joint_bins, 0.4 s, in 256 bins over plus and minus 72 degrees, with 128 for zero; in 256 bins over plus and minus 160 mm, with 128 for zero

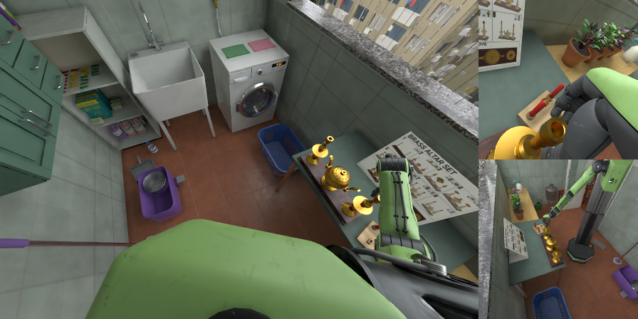R joints 14 37 70 -98 102, 397 -550 298, -3 1 -100, -44 -90 1, 38, tips 15 20 124, 24 74 126, 6 73 125, -10 40 65. Torso joints 941. Base. Camera 113 11 978, 47 9 -88, 18 -98 0

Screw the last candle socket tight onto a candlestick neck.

112 133 146 152 69 68 128 133 128 128 121 127 128 123 128 128 128 128 128 128 128 128
